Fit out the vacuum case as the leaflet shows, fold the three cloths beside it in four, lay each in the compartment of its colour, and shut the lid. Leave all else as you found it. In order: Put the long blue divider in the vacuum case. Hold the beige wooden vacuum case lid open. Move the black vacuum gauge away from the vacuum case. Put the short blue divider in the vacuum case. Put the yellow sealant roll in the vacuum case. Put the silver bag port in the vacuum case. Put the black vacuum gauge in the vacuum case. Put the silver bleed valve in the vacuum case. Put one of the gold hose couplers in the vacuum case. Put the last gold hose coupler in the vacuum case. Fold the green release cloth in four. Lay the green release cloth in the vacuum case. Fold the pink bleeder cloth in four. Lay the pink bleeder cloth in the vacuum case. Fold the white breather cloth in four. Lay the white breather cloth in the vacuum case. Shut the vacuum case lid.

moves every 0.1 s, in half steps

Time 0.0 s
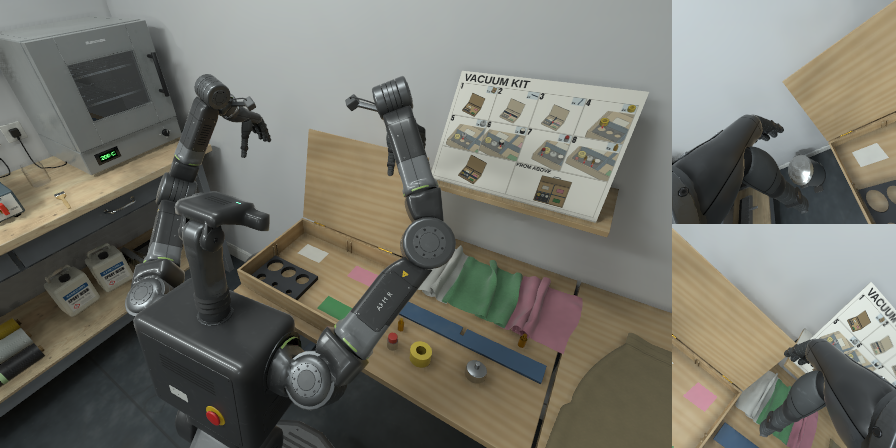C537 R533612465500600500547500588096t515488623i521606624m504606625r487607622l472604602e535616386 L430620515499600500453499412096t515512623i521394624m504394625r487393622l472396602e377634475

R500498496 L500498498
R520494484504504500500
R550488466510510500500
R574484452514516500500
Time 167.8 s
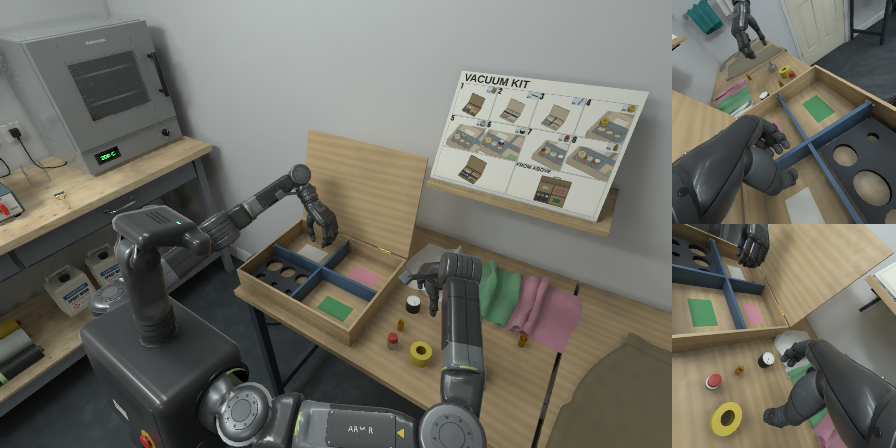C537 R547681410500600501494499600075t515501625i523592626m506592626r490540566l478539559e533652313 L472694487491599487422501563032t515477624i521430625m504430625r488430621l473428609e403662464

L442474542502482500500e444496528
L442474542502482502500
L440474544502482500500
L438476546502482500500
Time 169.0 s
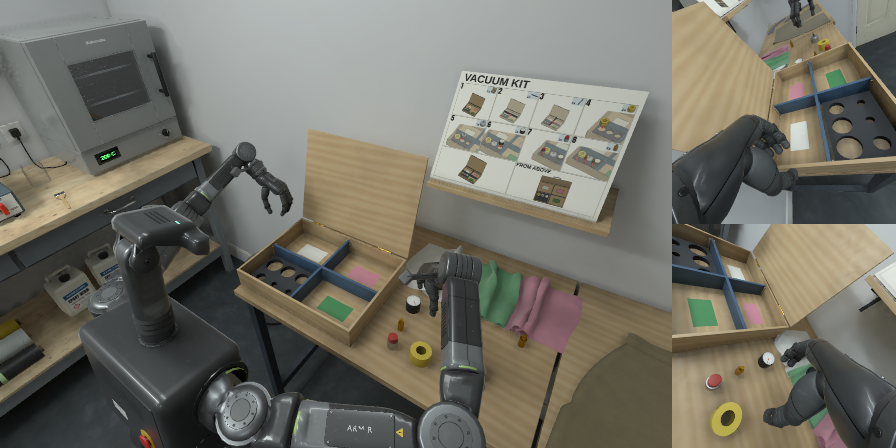C537 R547681410500600501494499600075t515501625i523592626m506592626r490540566l478539559e533652313 L434683518496599485403499523032t515477624i521430625m504430625r488430621l473428609e372659474

L434490550500476500500
L434490550500476500500
L432492550498478502500
L436492546498478502500
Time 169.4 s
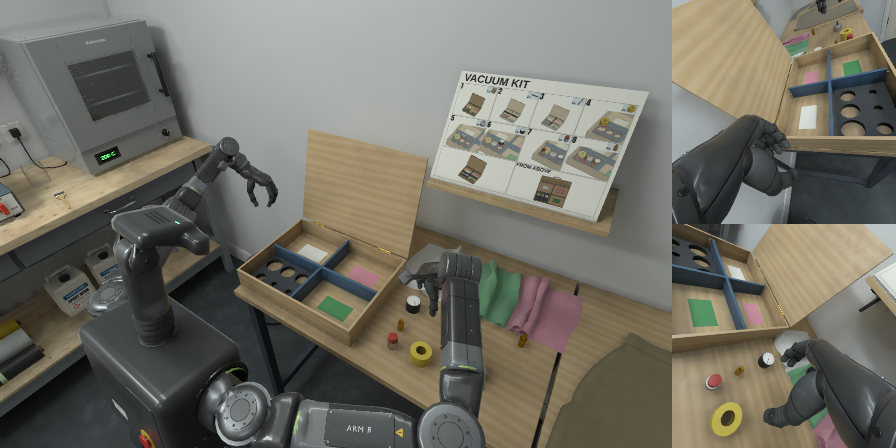C537 R547680410500600501494499600075t515501625i523592626m506592626r490540566l478539559e533652313 L421682529498599483400499506032t515477624i521430625m504430625r488430621l473428609e368655474

L458494528
hold
hold
hold
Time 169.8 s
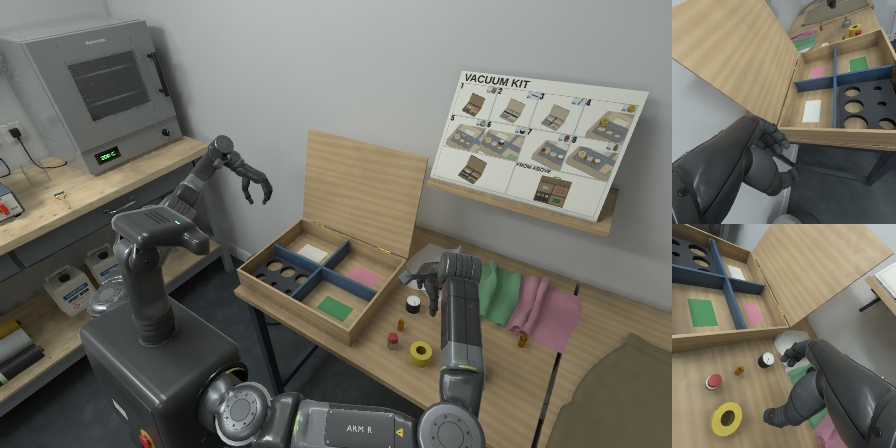C537 R547681410500600501494499600075t515501625i523592626m506592626r490540566l478539559e533652313 L417681531498599483400499502032t515477624i521430625m504430625r488430621l473428609e369653474

hold
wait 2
L500498498
hold
hold
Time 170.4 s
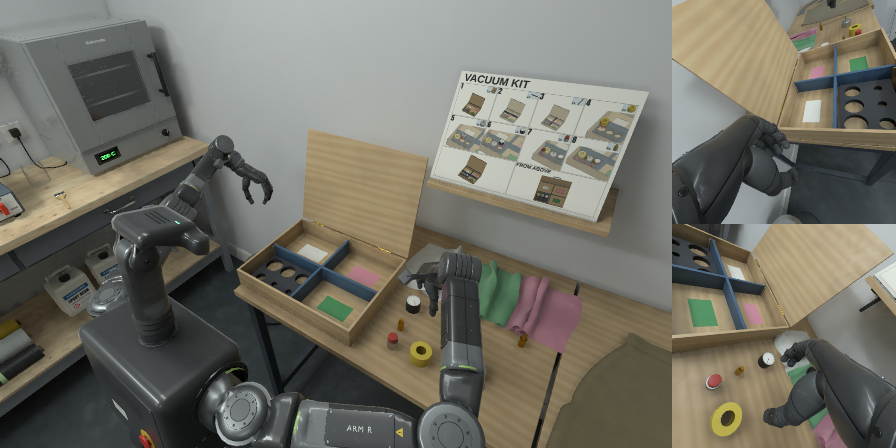C537 R547681410500600501494499600075t515501625i523592626m506592626r490540566l478539559e533652313 L418681531498599483400499503032t515477624i521430625m504430625r488430621l473428609e369653474

L498498498500498500500
hold
hold
Ri500501500m500499500 L498498496
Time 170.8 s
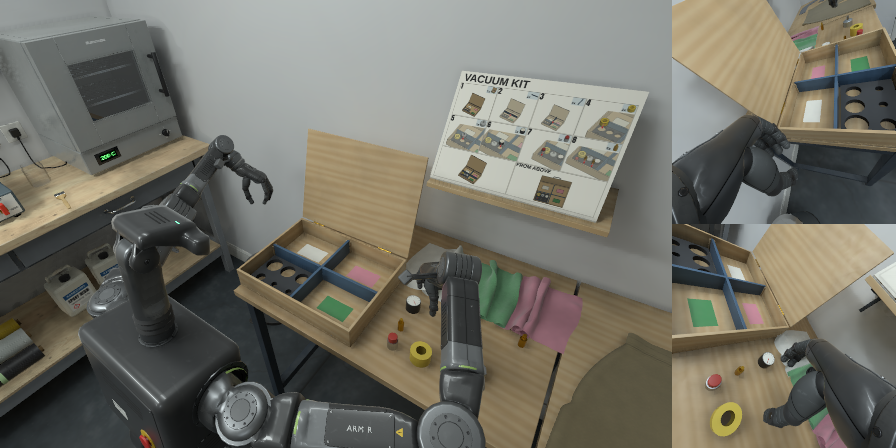C537 R547681410500600501494499600075t515501625i523592626m506592626r490540566l478539559e533652313 L418681532498599483400499502032t515477624i521430625m504430625r488430621l473428609e369653474

Rt500497500i498505500m499487497
Rt500492500i495509500m498465482
Rt500488499i493512499m499458463
Rt500490498i494509498m501467454
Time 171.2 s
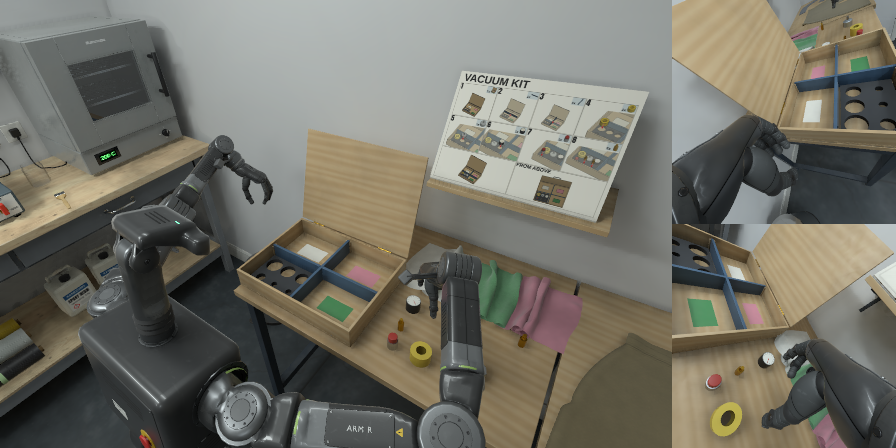C537 R547681410500600501494499600071t515494624i519601625m505558608r490540566l478539559e533652313 L418681531498599483400499502032t515477624i521430625m504430625r488430621l473428609e368653474

hold
hold
Rm500499495
Rt500499500
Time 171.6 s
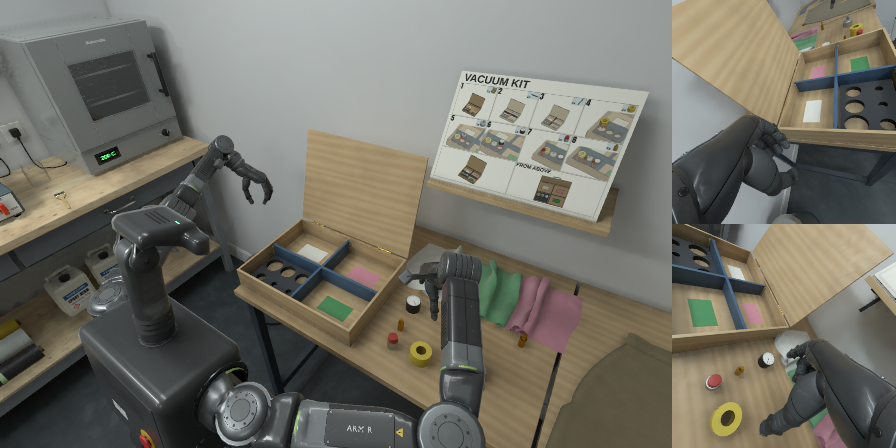C537 R547681410500600501494499600071t515488623i515606624m506543574r490540566l478539559e533652313 L418681531498599483400499502032t515477624i521430625m504430625r488430621l473428609e368653474

hold
R496508488t500512502i500495502
R494530470500496500500t500518502i500489502
R492546456500494500500i500489501
R492548452500494500500t500511500i500488500
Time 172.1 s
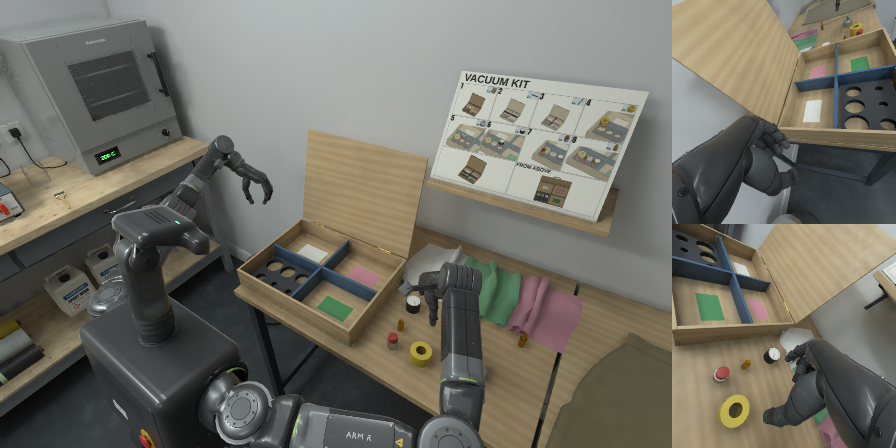C537 R546686405500600501492499600051t515503625i516595626m506543574r490540566l478539559e532655307 L418681531498599483400499502032t515477624i521430625m504430625r488430621l473428609e368653474

R490548452500494500500t500511500i500489500
R490550454500494500500t500513500i500488500
R490552452500494500500t500513500i500488500
R492550452500494500500t500510500i500489500
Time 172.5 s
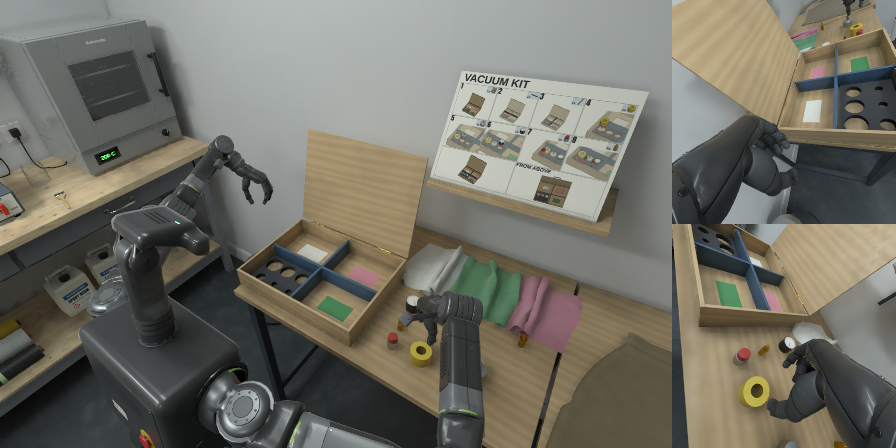C537 R544697396500600501487499599031t515516625i516581625m506543574r490540566l478539559e529659297 L418681531498599483400499502032t515477624i521430625m504430625r488430621l473428609e368653474

R494546464t500508500i500488500
R496542482500498500500t500508500i500488500
R498536496t500505499i500493499r500500499
R498536500t500500499i499498500r500501500
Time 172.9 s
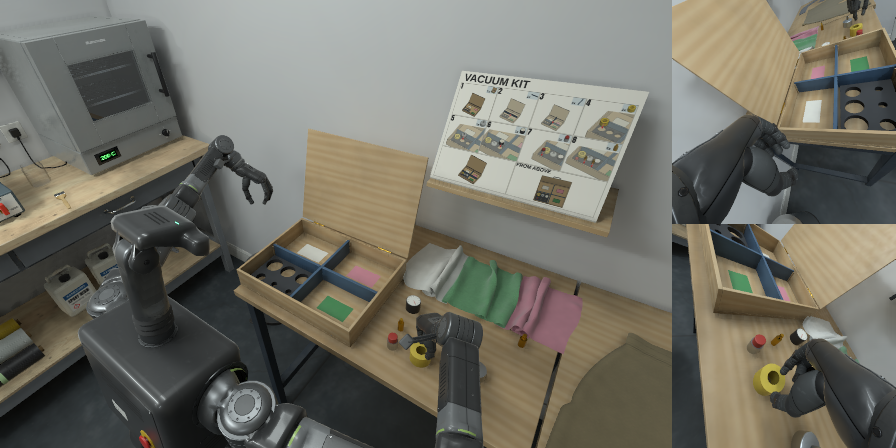C537 R543706391500600501485499599015t515526625i516568625m506543574r490540566l478539559e527661293 L418681531498599483400499502032t515477624i521430625m504430625r488430621l473428609e369653474

R498528500t500502499i500497499r500501500
Rt501513497i501486497m500500498r500500498l501501499
Rt500500501i500498500m500501500r500499500l501500500
Rt500502500i500498500
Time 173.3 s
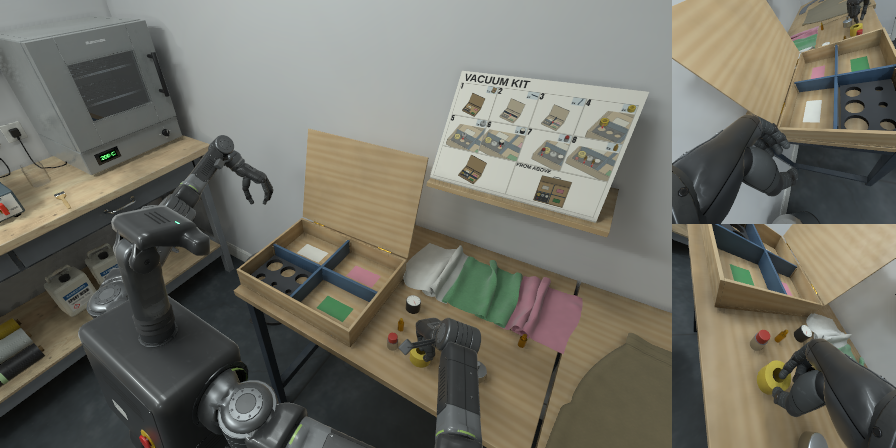C537 R543710391500600501485499599003t516533623i516560624m506543573r490540565l479539559e527661293 L418681531498599483400499502032t515477624i521430625m504430625r488430621l473428609e368653474

Rt499494502i499507502m500500501r500500501l500500501
R498498500i499503501m500500501
R498502498
R500508498
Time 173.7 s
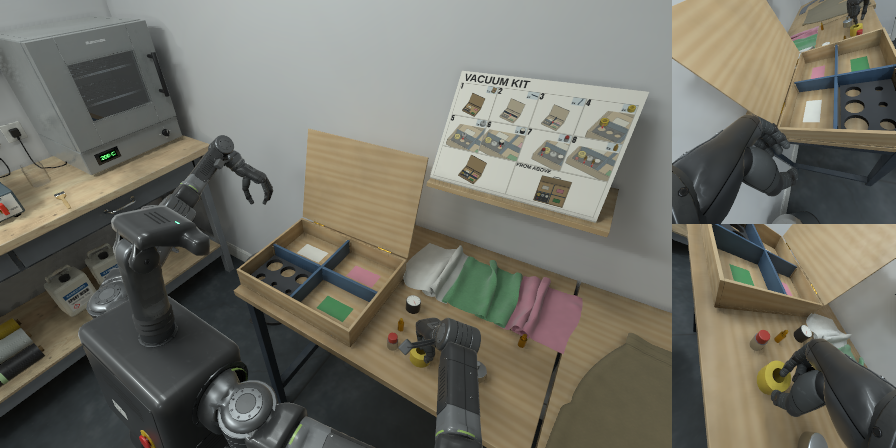C537 R543711391500600501486499599012t515527625i515566626m506544574r490540566l479539560e527661293 L418681531498599483400499502032t515477624i521430625m504430625r488430621l473428609e368653474

R500510498
R500510498
R500510498500498500500
R500510498
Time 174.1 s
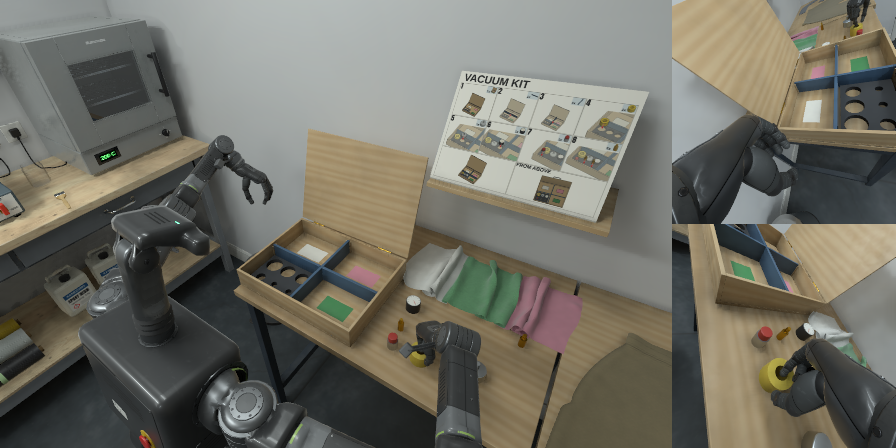C537 R544713391500600500485499599013t515527625i515566626m506544574r490540566l479539560e527662293 L418681531498599483400499502032t515477624i521430625m504430625r488430621l473428609e369653474

R498508498
R498508498
R498510498
R498510500
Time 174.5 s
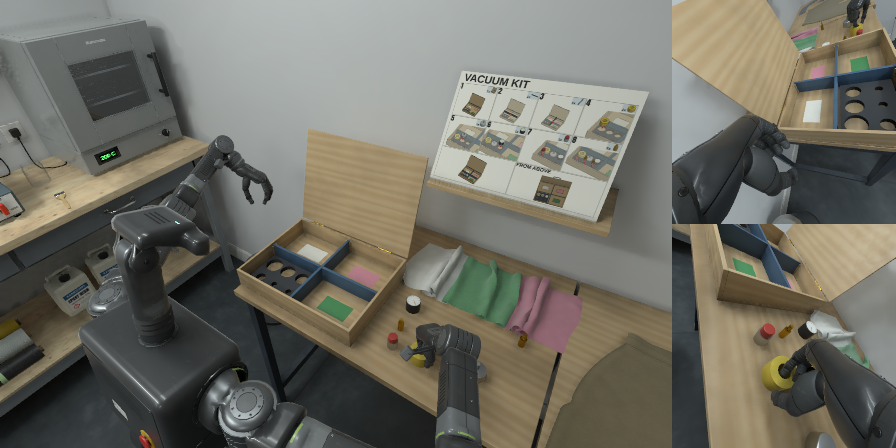C537 R544716391500600501485499599013t515527625i515566626m506544574r490540566l479539560e527662293 L418681531498599483400499502032t515477624i521430625m504430625r488430621l473428609e369653474

R498510500
hold
R498502498
hold
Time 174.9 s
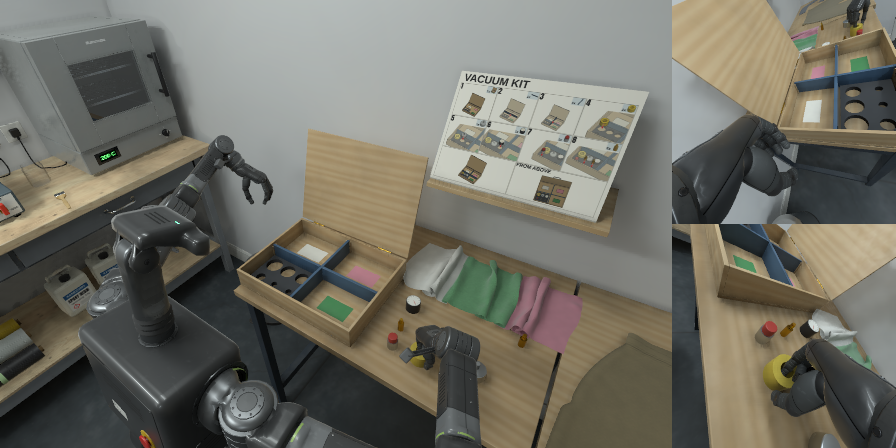C537 R544717391500600501485499599013t515527625i515566626m506544574r490540566l479539560e527662293 L418681531498599483400499502032t515477624i521430625m504430625r488430621l473428609e369653474

hold
hold
Rt500506500i500496500
Rt500507500i500494500
Rt500507500
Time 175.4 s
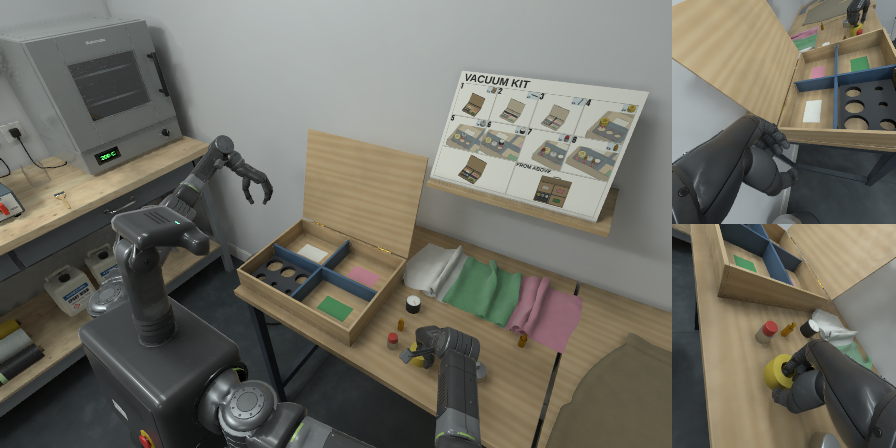C537 R544718391500600501485499599005t515532625i515562626m506544574r490540566l479539560e527662293 L418681531498599483400499502032t515477624i521430625m504430625r488430621l473428609e369653474

Rt500506500i501494500
Rt500502500i501494500
Rt501506498i501494498
Rt501514495i502487495m500500497r500500498l500500498
Rt502521492i503481492r500500497
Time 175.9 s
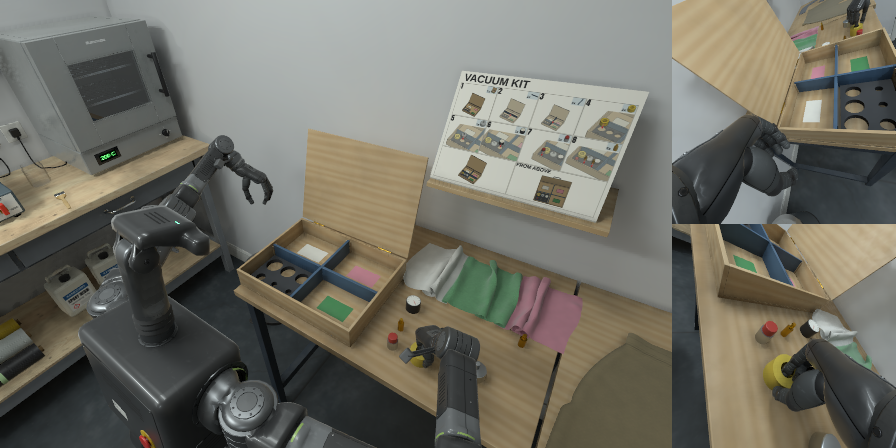C537 R544718391500600501485499599002t515534625i516559626m506544574r490540566l479539559e527662293 L418681531498599483400499502032t515477624i521430625m504430625r488430621l473428609e369653474

Rt502521492i503481492m500500497l501500497
R498496500t502521492i503480492m500500497r500500497
Ri504480492m500500497r500500497l501501497
Rm500500497
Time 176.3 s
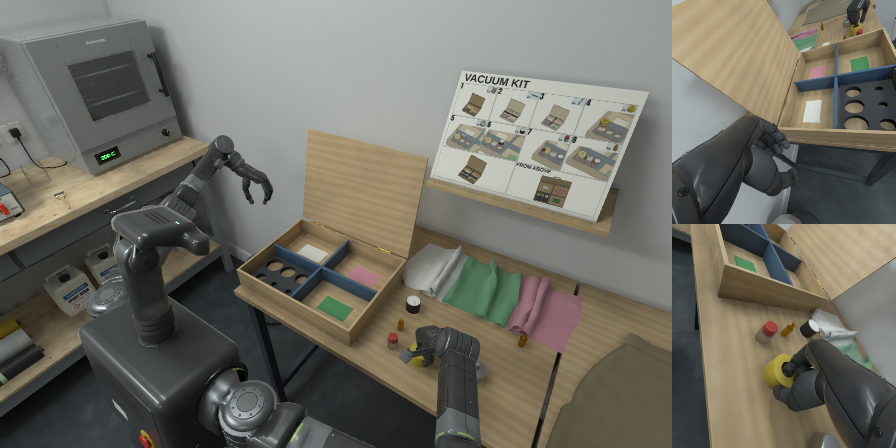C537 R544717391500600501485499599001t515535624i516558626m506544570r490540562l479539556e527662293 L418681531498599483400499502032t515477624i521430625m504430625r488430621l473428609e369653474

Rm500500497r500500497l500500498
Rm500500497l500500498
R498486498t503520493i500479491m500500497r500501497l500500498
R498468498
